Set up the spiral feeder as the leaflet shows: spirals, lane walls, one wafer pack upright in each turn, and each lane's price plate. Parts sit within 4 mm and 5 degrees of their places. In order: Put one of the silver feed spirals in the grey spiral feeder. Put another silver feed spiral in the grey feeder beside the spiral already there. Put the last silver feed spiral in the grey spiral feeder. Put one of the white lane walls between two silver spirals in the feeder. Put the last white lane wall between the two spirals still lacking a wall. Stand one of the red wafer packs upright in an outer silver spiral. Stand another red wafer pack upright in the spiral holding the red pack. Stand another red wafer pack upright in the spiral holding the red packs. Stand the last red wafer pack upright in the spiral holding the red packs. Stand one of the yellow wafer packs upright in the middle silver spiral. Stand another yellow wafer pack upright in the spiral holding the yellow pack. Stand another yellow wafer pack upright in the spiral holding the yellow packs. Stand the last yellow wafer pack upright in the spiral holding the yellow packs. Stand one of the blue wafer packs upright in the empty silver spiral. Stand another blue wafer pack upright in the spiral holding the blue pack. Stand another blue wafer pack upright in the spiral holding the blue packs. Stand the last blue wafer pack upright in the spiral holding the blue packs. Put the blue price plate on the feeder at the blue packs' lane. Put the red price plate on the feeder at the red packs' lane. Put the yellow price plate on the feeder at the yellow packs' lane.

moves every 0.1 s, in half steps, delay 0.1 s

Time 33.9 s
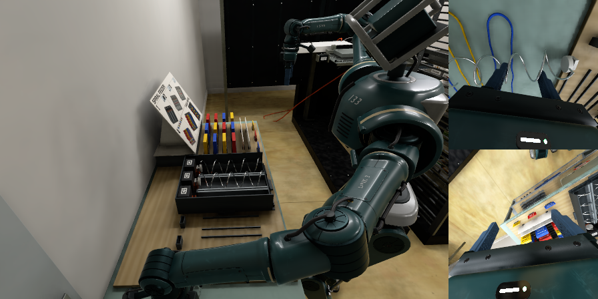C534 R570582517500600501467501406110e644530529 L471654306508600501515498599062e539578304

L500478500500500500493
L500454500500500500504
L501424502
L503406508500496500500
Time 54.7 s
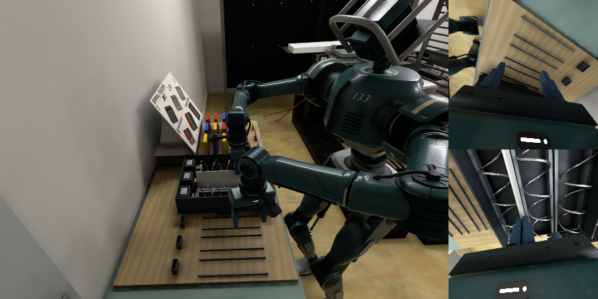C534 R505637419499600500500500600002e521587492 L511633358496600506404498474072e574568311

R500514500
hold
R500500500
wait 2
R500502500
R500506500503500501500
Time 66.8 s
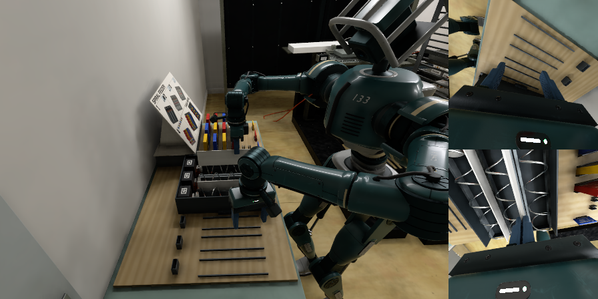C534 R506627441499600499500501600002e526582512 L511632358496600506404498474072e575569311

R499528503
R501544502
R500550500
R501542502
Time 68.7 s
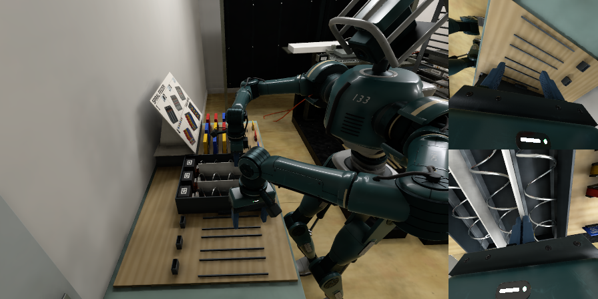C534 R505643441500600500500500600002e526590512 L511632358496600506404498474072e575569311

R500510500
R500510500
R500508500
R500508500
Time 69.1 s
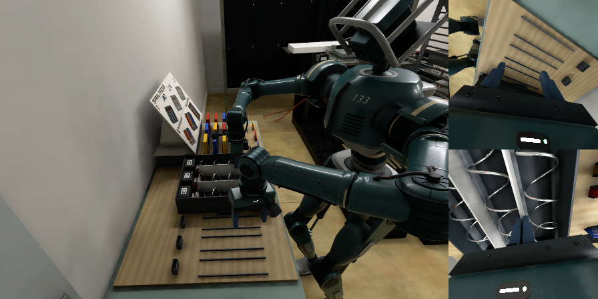C534 R505645441500600500500500600002e527591512 L511632358496600506404498474072e575569311

R500510500
R500510500
R500510500
R500508500
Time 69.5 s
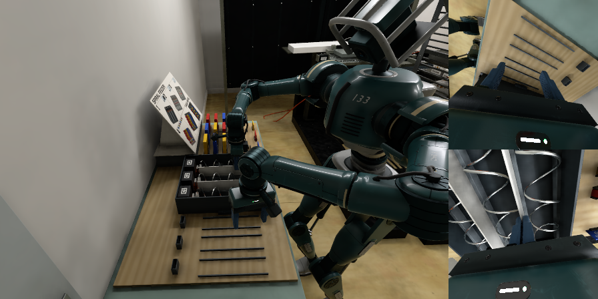C534 R505647441500600500500500600002e527591512 L511632358496600506404498474072e575569311

hold
hold
R500500500
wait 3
R500500500500500500514
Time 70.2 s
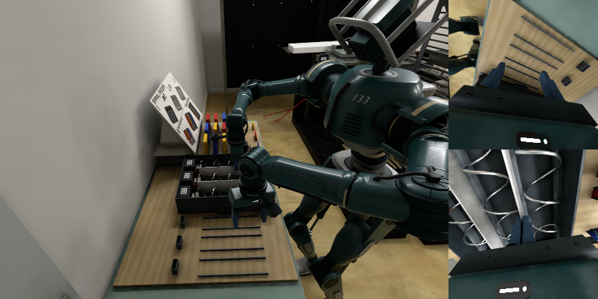C534 R505648441500600500500500600002e527591512 L511633358496600506404498474072e575569311

R500500500500500500509
hold
hold
R500494500
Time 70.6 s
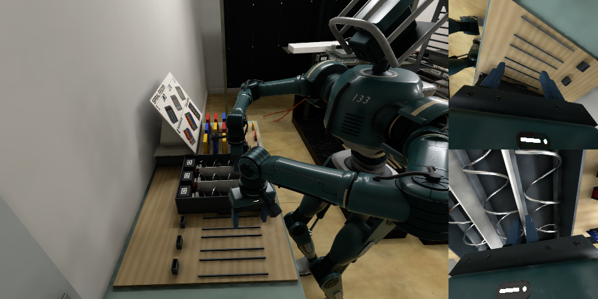C534 R505648441500600500500500600011e527591512 L511632358496600506404498474072e575569311

R500476500
R500450500
R499420503
R495408515502494499505
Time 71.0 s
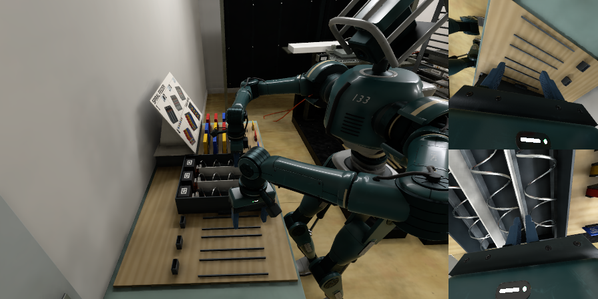C534 R505637441499600500500500600011e526587513 L511632358496600506404498474072e575569311

R486422542502482499500
R477448569500472500500
R473476588500466500500
R472494594500464500500
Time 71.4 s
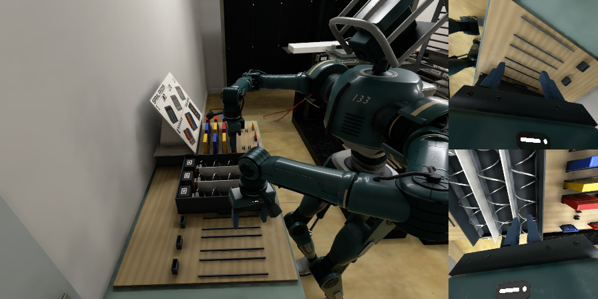C534 R500625457500600500478500598016e530582522 L511632358496600506404498474072e575569311

R472500594500462500500
R471500596500462500500
R471502596502462499505
R472502594502462499504
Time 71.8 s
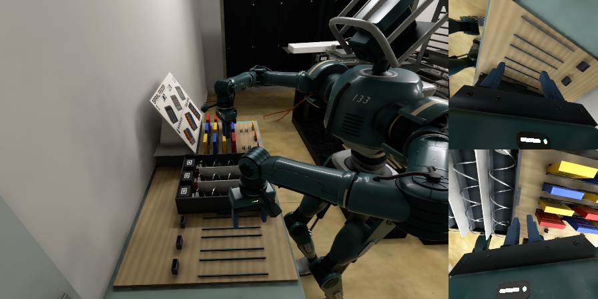C534 R495625475500600500455500589021e539581534 L511632358496600506404498474072e575569311

R472500594500462500500
R471500596500462500500
R471500596500462500500
R470500595500462500503
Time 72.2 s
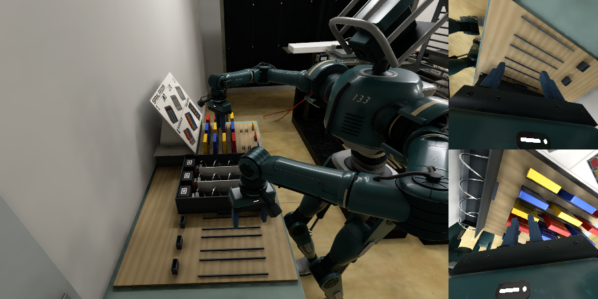C534 R488625495500600500432500573020e546580542 L511632358496600506404498474072e575569311

R470500595500462500500
R471500596501462502500
R471500596501460502500e515492512
R473500595502460499504e506488506
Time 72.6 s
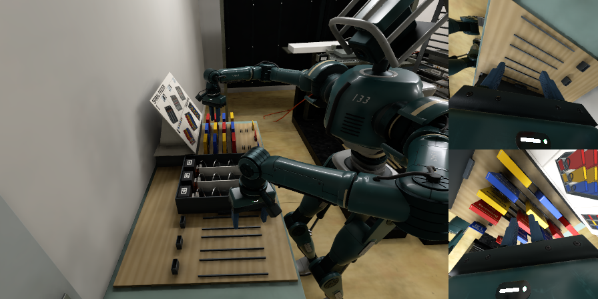C534 R481625518500600500412500547027e550579545 L511632358496600506404498474072e575568311

R472500594502462499500
R470500595501462502500
R471500596501462502500
R472500594500462500504
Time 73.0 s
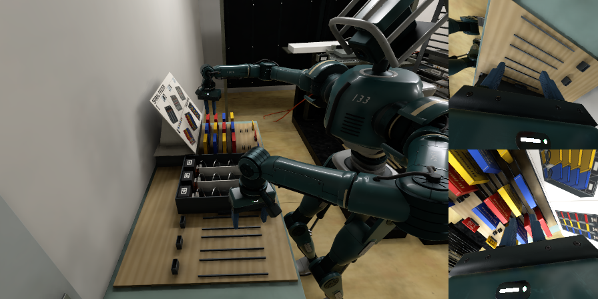C534 R476625536500600500403500525027e549578544 L511632358496600506404498474072e575569311

R470504592502462499500
R473514581503466501500
R484530550501478502500
R493536523501490502500
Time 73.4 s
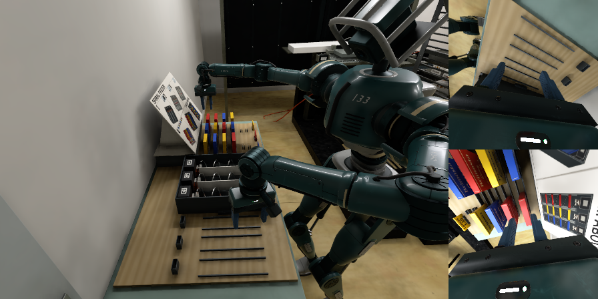C534 R470630553500600500400500501031e544579540 L511632358496600506404498474072e575568311

R497522507
hold
hold
R499500498
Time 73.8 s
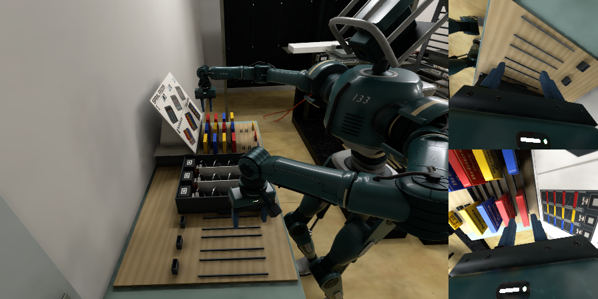C534 R470631554500600500400500501031e544580539 L511632358496600506404498474072e575568311

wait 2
R499518498499498498500
R499536498
R499550498
R499552498
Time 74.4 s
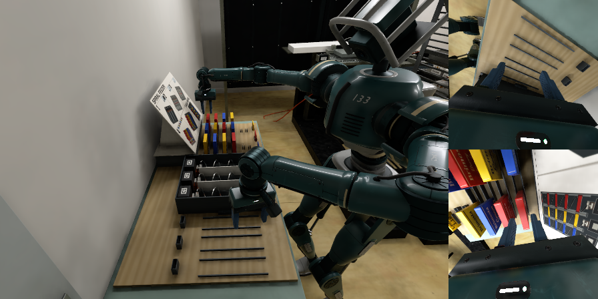C534 R470636553501600500400501500031e543582538 L511633358496600506404498474072e575569311

R502548499
R502540499
R500524500
hold
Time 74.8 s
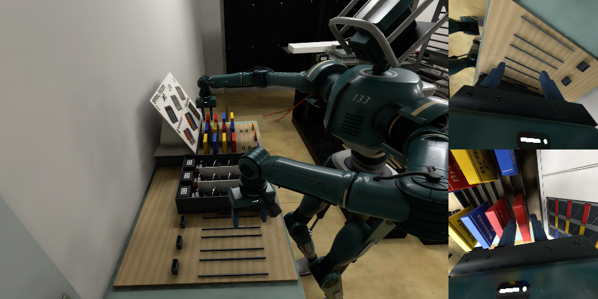C534 R470646553501600500400501500031e543585538 L511632358496600506404498474072e575569311

hold
hold
R500500500500500500481
hold
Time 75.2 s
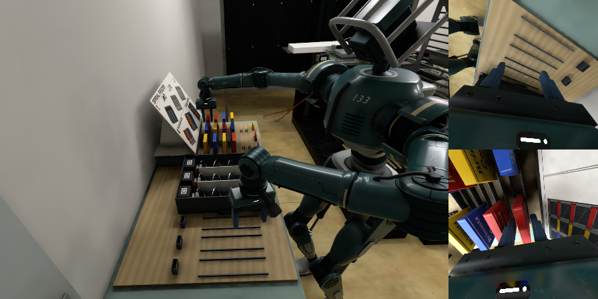C534 R470646553501600500400501500021e543585538 L511632358496600506404498474072e575569311

hold
hold
R500488500
R500468500
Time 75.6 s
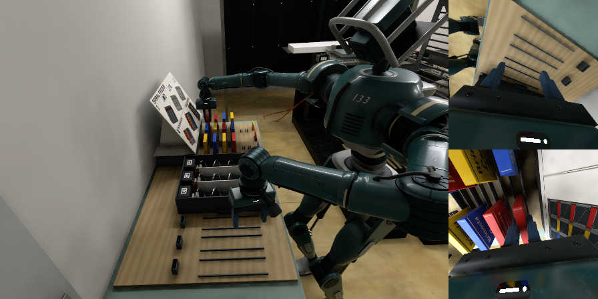C534 R470646553501600500400501500016e543585538 L511632358496600506404498474072e575569311

R499444498500500500496
R499424491
R499410479
R500404467
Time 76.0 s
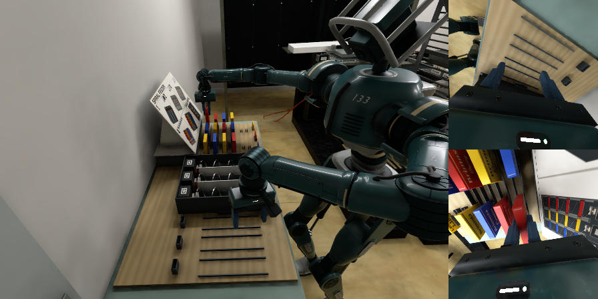C534 R470628550500600500400500500016e543579539 L511632358496600506404498474072e575569311

R500406455500500500500
R501410445498500501500
R501432431
R503460411497500499500
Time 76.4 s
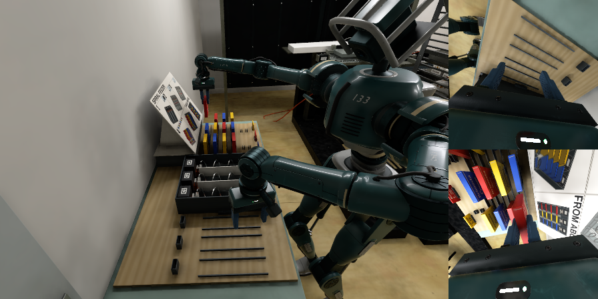C534 R470612539500600499400500500016e543574539 L511632358496600506404498474072e575568311

R501486397497500499500
R504502394496500500500
R503510392
R503510392496500500500e484502482
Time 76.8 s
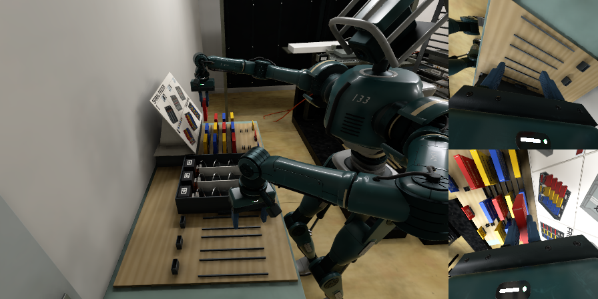C534 R471611517499600498400499500016e541575537 L511632358496600506404498474072e575569311

R503510392494500499500
R503510392
R504512394496500500500
R504510394496500500500
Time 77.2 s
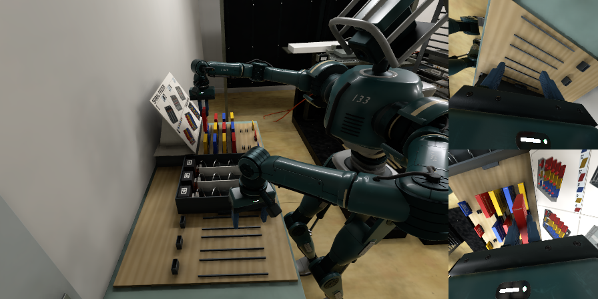C534 R472613494500600495400500500016e536576531 L511632358496600506404498474072e575569311

R503508392496500500500
R503510392496500500500
R502510395
R502510395496500500500
